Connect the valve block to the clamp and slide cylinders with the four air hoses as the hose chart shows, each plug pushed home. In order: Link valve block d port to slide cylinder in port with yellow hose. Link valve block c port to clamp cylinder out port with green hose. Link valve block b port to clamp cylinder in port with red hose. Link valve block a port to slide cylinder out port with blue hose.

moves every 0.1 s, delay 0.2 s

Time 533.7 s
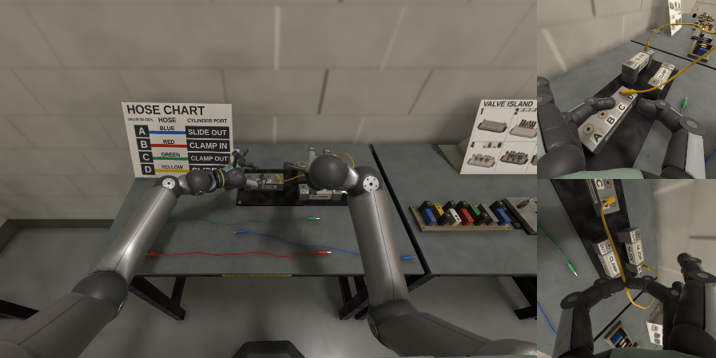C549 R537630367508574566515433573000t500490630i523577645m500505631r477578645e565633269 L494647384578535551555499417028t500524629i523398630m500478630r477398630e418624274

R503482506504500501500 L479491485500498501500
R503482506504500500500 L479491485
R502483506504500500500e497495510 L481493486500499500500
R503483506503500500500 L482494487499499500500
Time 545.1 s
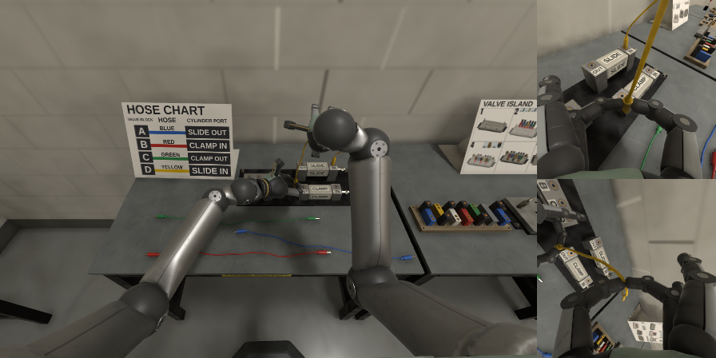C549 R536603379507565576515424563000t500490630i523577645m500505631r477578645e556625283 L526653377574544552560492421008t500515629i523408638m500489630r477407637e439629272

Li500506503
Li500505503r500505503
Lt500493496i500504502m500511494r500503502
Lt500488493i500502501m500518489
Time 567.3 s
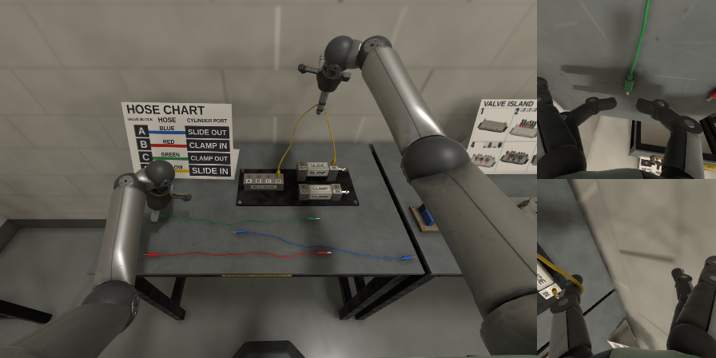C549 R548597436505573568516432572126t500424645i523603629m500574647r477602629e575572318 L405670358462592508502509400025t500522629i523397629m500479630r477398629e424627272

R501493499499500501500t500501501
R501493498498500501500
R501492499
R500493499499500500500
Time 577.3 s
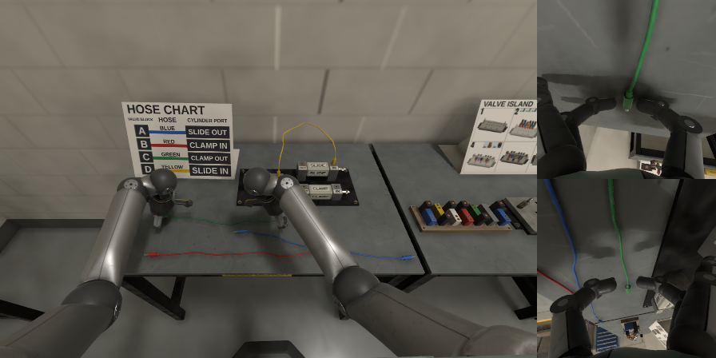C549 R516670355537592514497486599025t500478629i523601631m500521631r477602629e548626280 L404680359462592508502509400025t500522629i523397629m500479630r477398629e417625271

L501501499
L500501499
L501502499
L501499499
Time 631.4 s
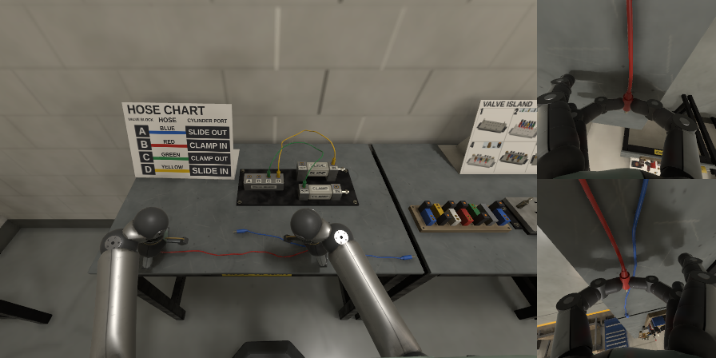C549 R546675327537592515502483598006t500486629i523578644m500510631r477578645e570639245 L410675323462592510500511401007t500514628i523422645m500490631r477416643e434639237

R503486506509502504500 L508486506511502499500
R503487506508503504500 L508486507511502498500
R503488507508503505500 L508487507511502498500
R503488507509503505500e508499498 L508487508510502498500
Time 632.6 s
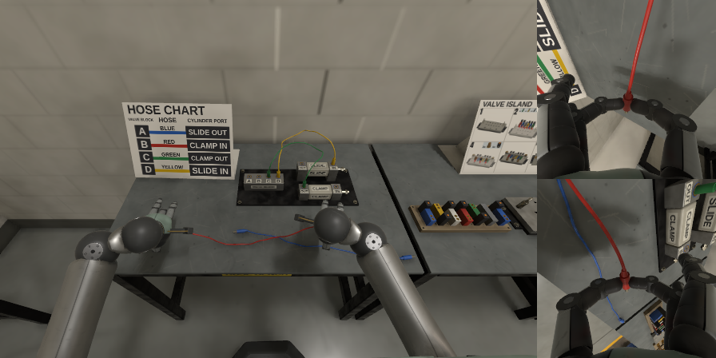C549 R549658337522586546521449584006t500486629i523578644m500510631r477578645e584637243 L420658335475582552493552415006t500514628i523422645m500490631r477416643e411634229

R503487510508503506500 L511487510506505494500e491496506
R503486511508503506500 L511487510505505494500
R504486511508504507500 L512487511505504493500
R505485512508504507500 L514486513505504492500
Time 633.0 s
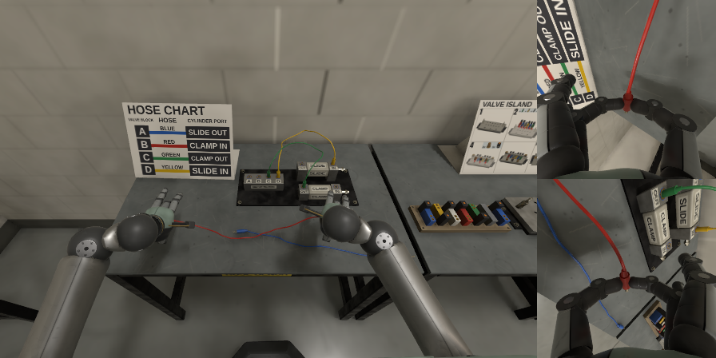C549 R550654341517582554530443577006t500486629i523578644m500510631r477578645e590635245 L425654340484578560491560420006t500514628i523423645m500490631r477412641e405631231

R506485512507504507500 L514486513504504492500
R506485513507504507500 L514485514503503490500e510502522
R505486513507503507500 L514485515502502489500e498497525
R505485514507503507500 L514485516502502489500e489492524
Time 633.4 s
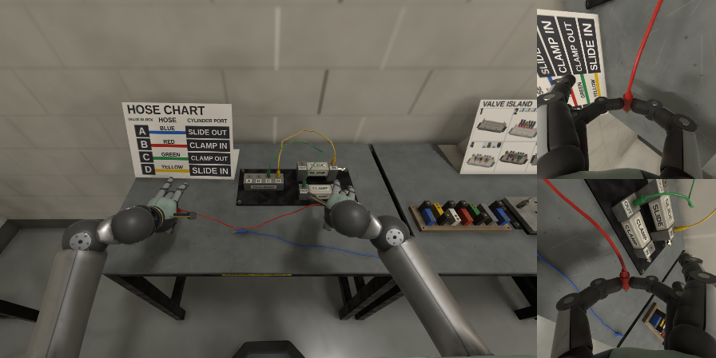C549 R552646348512576563541438567006t500486629i523578644m500510631r477578645e595632247 L431647346499574567493567426006t500514628i523423645m500490631r477411640e410633235

R505486515507504507500 L515485516501502489500e486490524
R505487515507504508500 L516485516500501488500t500492495m500512493e486488524
R506488514506504509500 L516486516499500487500t500492496m500511494e487488523
R506488513505504509500 L516488515498500487500e489488521
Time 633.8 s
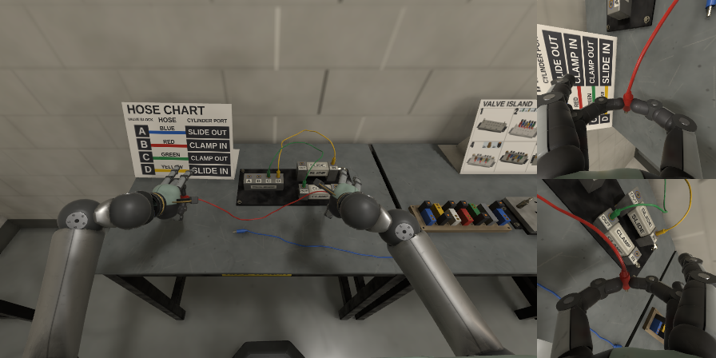C549 R554640354508571570552437558006t500486629i523578644m500510631r477578645e601629249 L438641354513571569503569428006t500514628i523423645m500490631r477411640e407631245

R505489513505504509500 L515489516498500486500e490488521
R505490513504504509500 L515490516497500486500t500493496e491488520
R505492513503504510500 L515491515496500486500e492488520
R504493512503504510500 L514492514495499486500e493488519
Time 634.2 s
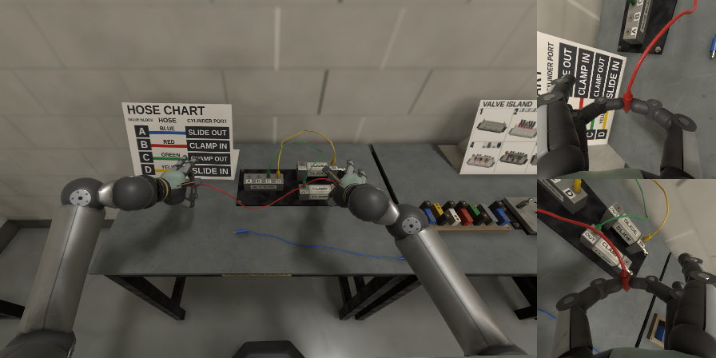C549 R556636360504566575562440550006t500486629i523578644m500510631r477578645e603628250 L444636360525570568515566427006t500514629i523423645m500490631r477411640e401625255

R504494512502504510500 L513494514494498485500e494488518
R504495512501504511500i500499501m500489494 L514495514493498486500e496488518
R504496511501504511500 L514497513493499486500e497488518
R504497511501504511500 L513497513493499486500
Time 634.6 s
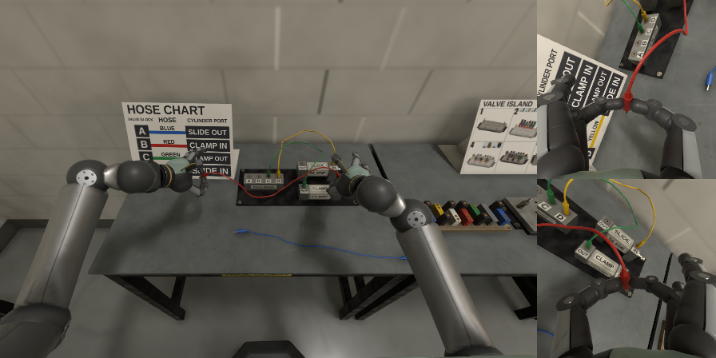C549 R558633367498563578575449543006t500486629i523578644m500510631r477578645e594632250 L452633368540567563531554422006t500514629i523423645m500490631r477411640e398620263

R503497511500504511500 L514497513492498486500e505493518
R503497510500504511500 L515497512492498487500e503490518
R503497510500504512500 L513497513491498487500
R503498510499503512500 L512498512491498487500
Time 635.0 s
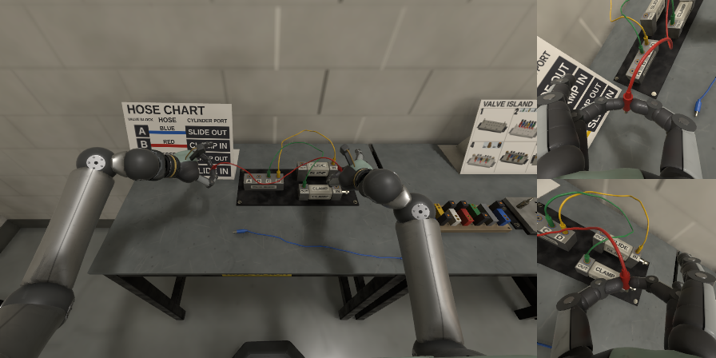C549 R559631373492562578585463538006t500486629i523578645m500510631r477578645e582636253 L459632374553564556543537417006t500514629i523423645m500490631r477411640e398616271

R504497510499503512500 L513497511491497488500
R504497510499503511500 L513498511491497488500
R503498509498503511500 L514498511491498488500e509493516
R502498509498503511500 L514498511491498489500e504489516
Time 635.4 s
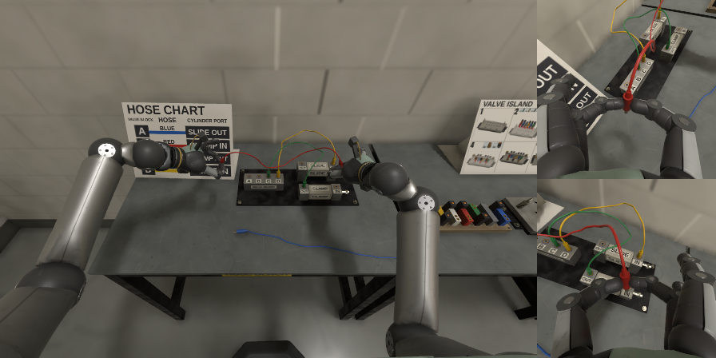C549 R560631377486561578591478534006t500486629i523577645m500510631r477578645e572636259 L464631379562561550550518415006t500514629i523423645m500490631r477411640e403613278

R502498509498503511500 L513498511491497490500
R502498509498503511500 L512498511491497489500
R502498509497503511500 L513498510491498490500
R502498509497503511500 L513498510491498490500
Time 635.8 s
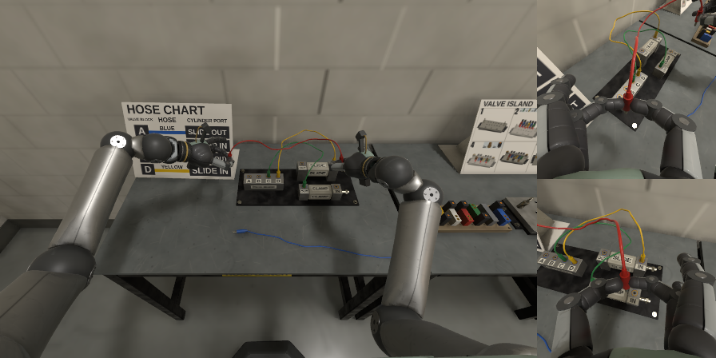C549 R561630382478560577595497530006t500486629i523577645m500510631r477578645e566634266 L471631386571555544555494417006t500514629i523423645m500490631r477411640e406610284

R502499506498502508500 L509499506493498493500
R501499502 L504499501
hold
hold
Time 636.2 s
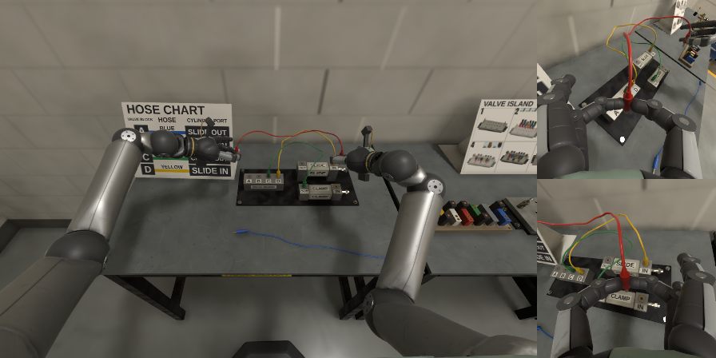C549 R562630386472559576596513525006t500486629i523577645m500510631r477578645e563631271 L475630390578550539556475421006t500514629i523423645m500490631r477411640e411608290

hold
R500499499
R500500499
R501502498501500500500 L503501500500500499500
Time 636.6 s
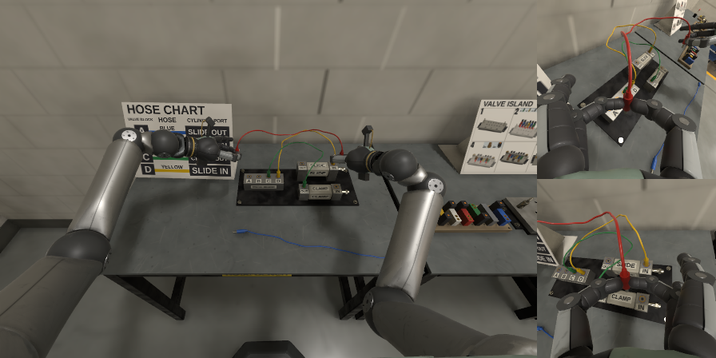C549 R562630386472559576596513525006t500486629i523577645m500510631r477578645e564631272 L476630390578550539556475421006t500514629i523423645m500490631r477411640e411608290

R502504498502500500500 L507504500
R503507498503500500500 L510506500500501498500
R503509498503500500500 L512508500500501498500
R502510499504500500500 L514509501501501497500
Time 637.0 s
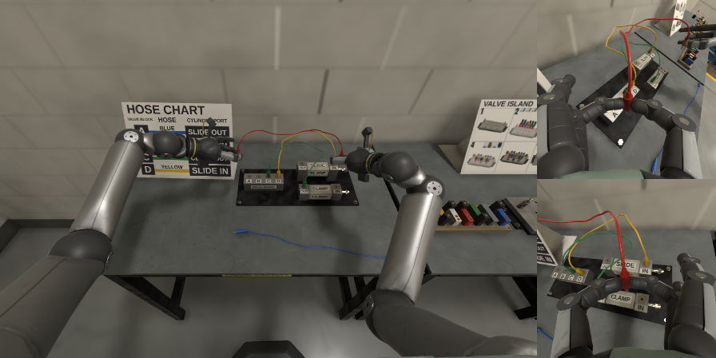C549 R562631386472558576596513526006t500486629i523577645m500510631r477578645e564632270 L477631390578549539555475421006t500514629i523423645m500490631r477411640e412608290

R502511499505500499500 L515510501501501497500
R502511498505500499500 L515511501502501498500
R503511497504500499500 L514511501503501498500
R503512497504500500500 L513511500503501498500
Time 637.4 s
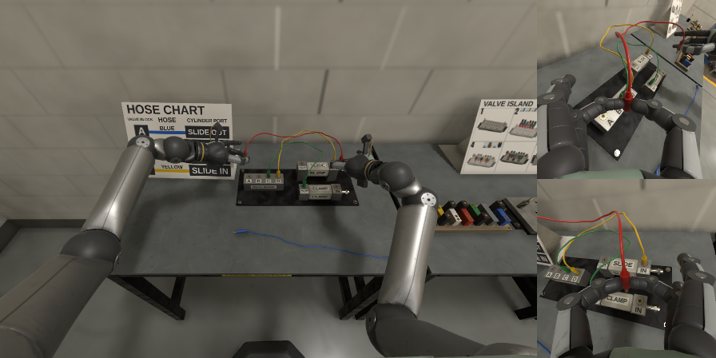C549 R563635386472555579596511526006t500486629i523577645m500510631r477578645e564635264 L482635391581546538553473420006t500514629i523423645m500490631r477411640e416609291

R503512498505500500500 L511511501504501498500
R502512498505500499500 L508511501505501499500
R501512498504500499500 L507511501505500499500
R501511498504500500500 L505511502505500500500
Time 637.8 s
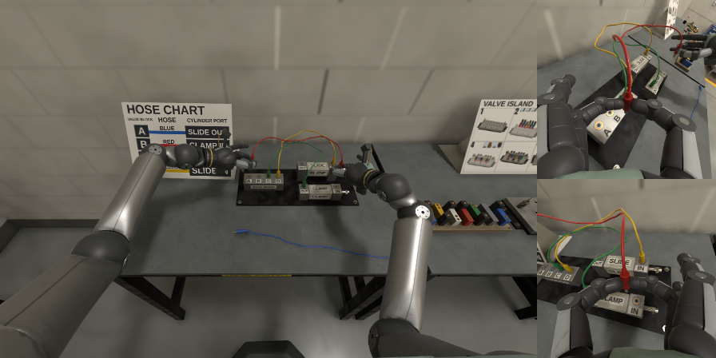C549 R564641386472549583596508527006t500486629i523577645m500510631r477578645e564637258 L489641392583541538551475417006t500514629i523423645m500490631r477411640e420611291

R501511498504501500500 L504511502506500500500
R501511499505501499500 L503509503506500500500
R501511499505500499500 L502510502506500501500
R502511498504500499500 L501510502506500501500
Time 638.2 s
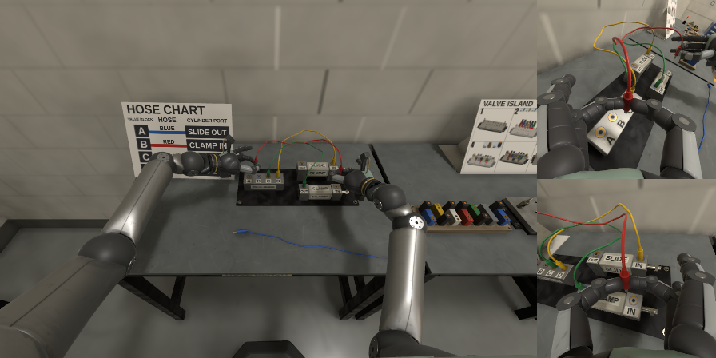C549 R565647386473544586596506527006t500486629i523577645m500510631r477578645e563638253 L491646394583537541550482415006t500514629i523423645m500490631r477411640e422612291

R502511498504500500500 L502511502506499501500
R501511499505500500500 L502510503506499501500
R502512499505500499500 L501511502505499501500
R502510498504500499500 L500510502505499501500
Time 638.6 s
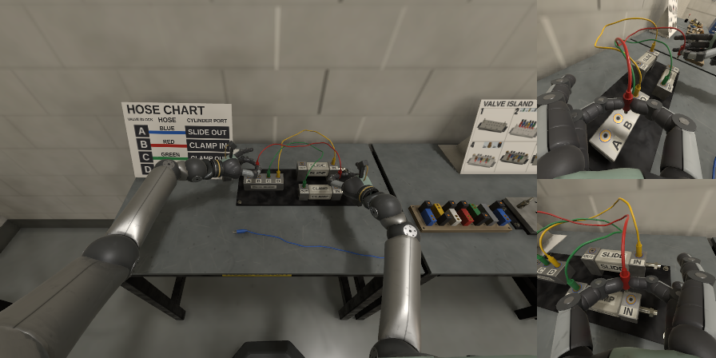C549 R565652386473538588596503528006t500486629i523577645m500510631r477578645e563639249 L492651396583535544550490414006t500514629i523423645m500490631r477411640e424613290

R501509498503500499500 L500510502504499501500
R501507498503500500500 L500508501503499501500
R501506498502500500500 L500506500502500501500
L500503499
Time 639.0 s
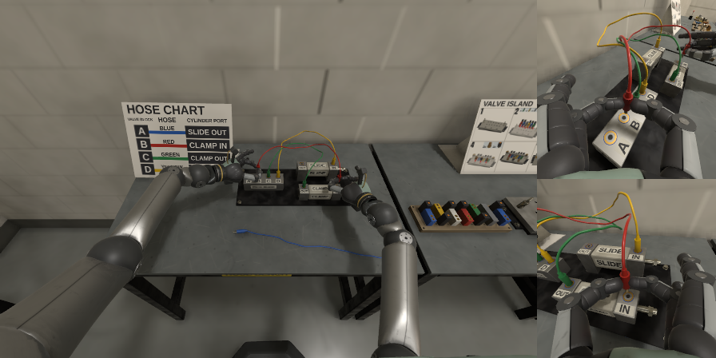C549 R566657386473533590596500528006t500486629i523577645m500510631r477578645e562639247 L492656397581533548551497414006t500514629i523423645m500490631r477411640e425613290

hold
hold
L500498499
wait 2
R499498499
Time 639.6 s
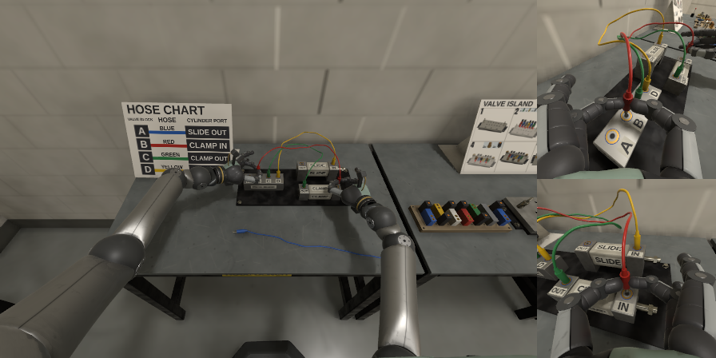C549 R566659385473532591596500528006t500486629i523577645m500510631r477578645e562639247 L492658398581533548551499414006t500514629i523423645m500490631r477411640e426613291

hold
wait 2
R500500499 L500500498
R500502498 L500501497
R500503498 L500502496
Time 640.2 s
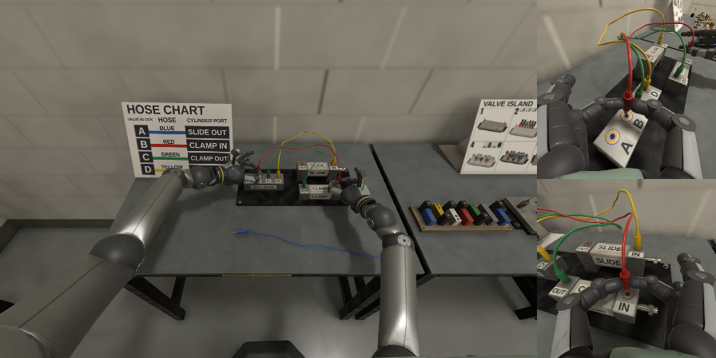C549 R566658385473532591596500528006t500486629i523577645m500510631r477578645e562639247 L492658398581533548551499414006t500514629i523423645m500490631r477411640e426613291

R501503499 L500502497
R501502499 L500502498
R500502499 L500502498
R500503499 L500502498
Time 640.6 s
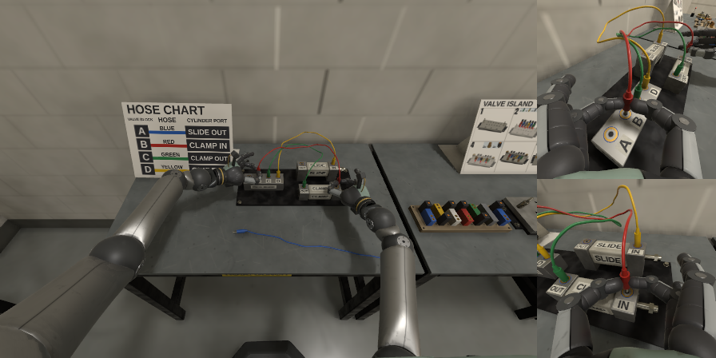C549 R566660385473532591596500528006t500486629i523577645m500510631r477578645e562639247 L492659397581533548551499414006t500514629i523423645m500490631r477411640e426613291

R499502499 L501501498
R500501499 L501501499
R500502499 L500501499
R500502499 L499501499
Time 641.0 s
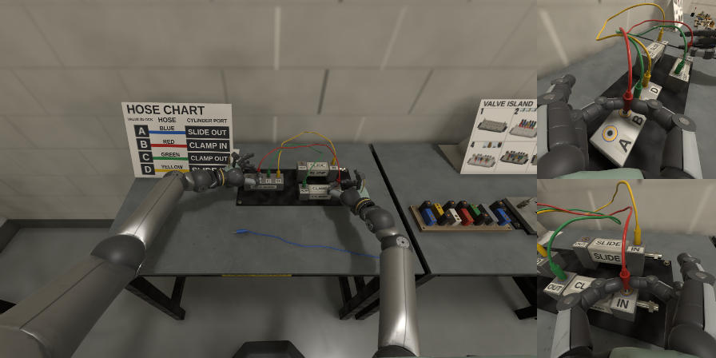C549 R566661385473532591596500528006t500486629i523577645m500510631r477578645e562639247 L492661397581533548551499414006t500514629i523423645m500490631r477411640e426613291

R500503499 L499502498
R500503498t500508495 L500503498
R500503498t500508494m500488493 L500503498
Rt500510493m500485492 Lt500491495m500514492
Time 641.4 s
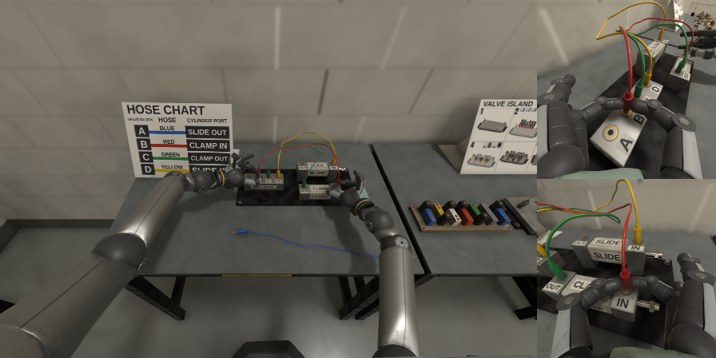C549 R566662385473532591596500528006t500486629i523577645m500510631r477578645e562639247 L492662397581532548551499414006t500514629i523423645m500490631r477411640e427613292

R500502499t500511492m500483490 L500502498500500500500t500490494m500516490
Rt500512491m500481488 Lt500489493m500518488
R500502499t500514491m500478486 Lt500487491m500520486
Rt500515490m500476484 Lt500485490m500523483
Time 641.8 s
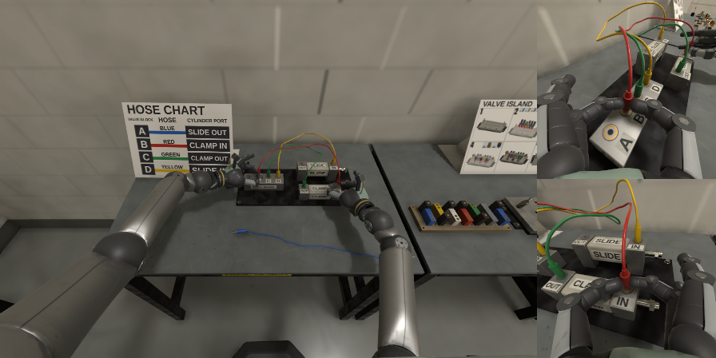C549 R566663385473531591596500528006t500486628i523577645m500510631r477578645e562639247 L492662398581532549551500414006t500514629i523423645m500490631r477411640e427612292

Rt500515489
Lm500524483
hold
L499503498
L499504498
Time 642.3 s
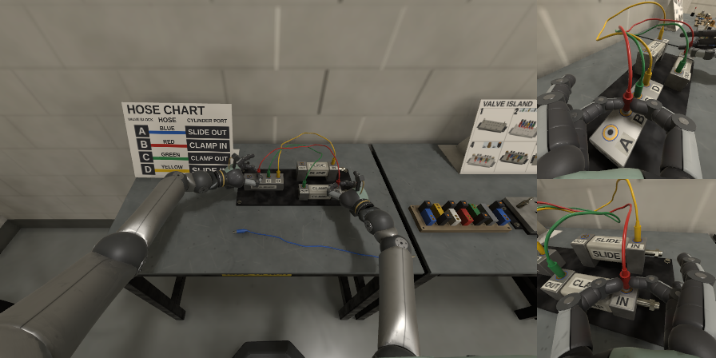C549 R566663385473532591596500528006t500486629i523577645m500510632r477578645e562639247 L492662398581532549551500414006t500513629i523423645m500490631r477411640e427612292

L500504498
L500504498
L500505498
L500506498
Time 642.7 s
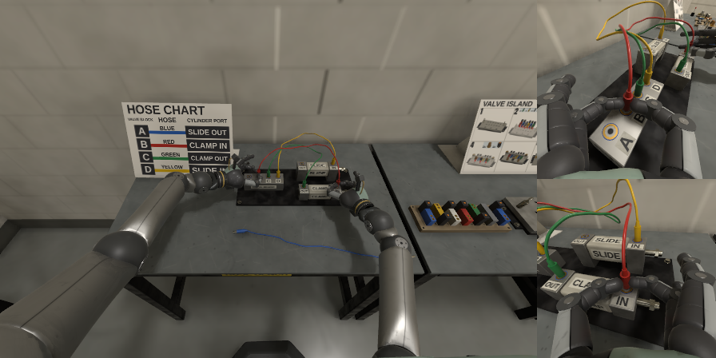C549 R566663385473532591596500528006t500486629i523577645m500510632r477578645e562639247 L492663398581532549551500414006t500514629i523423645m500490631r477411640e427612293

L500506498
L500507498
L500507498
L500508498
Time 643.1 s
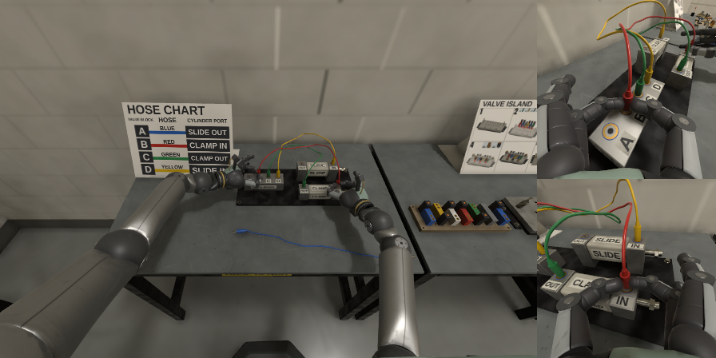C549 R566663386473532591596500528006t500486629i523577645m500510632r477578645e562639247 L492664398581532549551500414006t500514629i523423645m500490631r477411640e428611294

L500508498
L500508498
L500508498
L500507498
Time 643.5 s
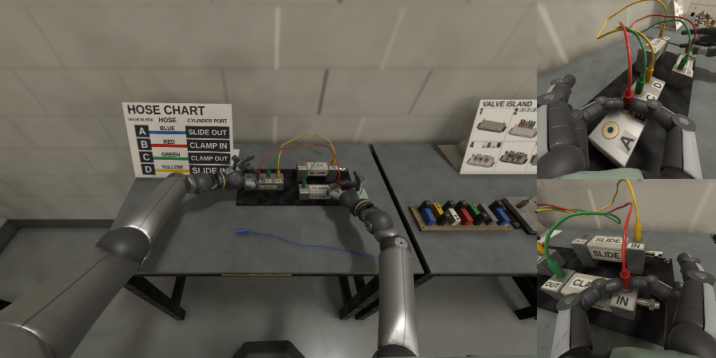C549 R566663386473532591596499528006t500486629i523577645m500510632r477578645e563639248 L492664398581532549551500414006t500514629i523423645m500490631r477411640e429611295

hold
hold
R500501500
R500502500
